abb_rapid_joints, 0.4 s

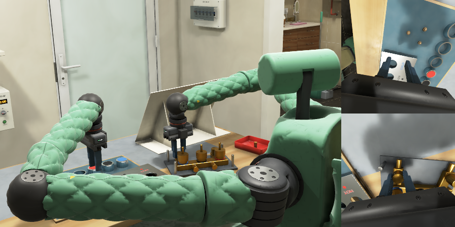R joints 108 55 -104 125 -81 85 93, 620 -212 49, 0 0 -100, -41 -91 0, 27. L joints 98 46 -85 112 99 -97 136, 709 169 123, 0 0 -100, 94 -35 0, 38. Torso joints 513. Camera -335 1214 737, 55 -79 -29, -83 -56 -3
T_ROB_R: MoveAbsJ [108.1,54.7,-103.7,125.3,-81.1,84.9,93.4], vmax, fine, tool0;
T_ROB_R: g_MoveTo 26.8;
T_ROB_L: MoveAbsJ [98.5,46.2,-85.5,111.6,99.3,-97.4,135.6], vmax, fine, tool0;
T_ROB_L: g_MoveTo 37.7;
Set_torso [513.0];

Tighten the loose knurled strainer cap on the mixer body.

T_ROB_R: MoveAbsJ [108.7,54.6,-104.6,125.3,-80.9,84.4,99.4], vmax, fine, tool0;
T_ROB_R: g_MoveTo 0.1;
